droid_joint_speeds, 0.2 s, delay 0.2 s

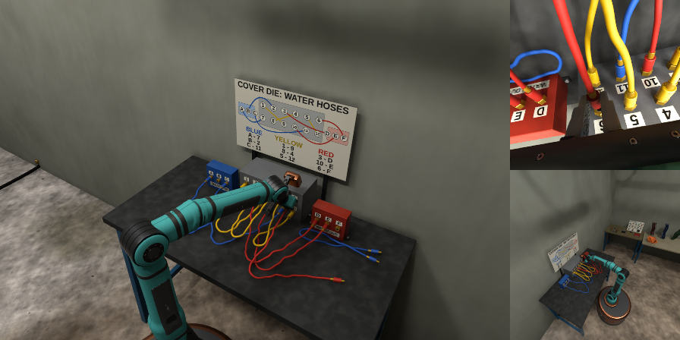R joints 37 -9 110 13 46 -23, 582 -346 125, 53 -20 -82, 35 94 0, 17. Base. Camera -718 -495 1220, 80 19 -57, 22 -97 0

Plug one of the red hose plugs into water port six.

[-0.01, 0.05, -0.04, -0.01, -0.01, 0.02, 1.00, 0.000, 0.000, 0.00]
